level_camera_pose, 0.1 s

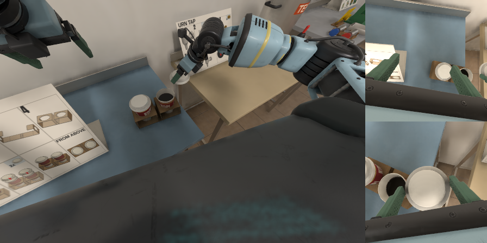R -13 355 462, -46 84 27, 50 0 87, 91. L -293 173 289, -23 84 49, 91 1 41, 104. Base. Head -19 59. Camera 522, 0 86 52, 100 0 0
R497589365454584527550500587091 L427543322477584549591501541104 B500500500 E500500

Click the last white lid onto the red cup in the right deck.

R496589365454584527550500587083
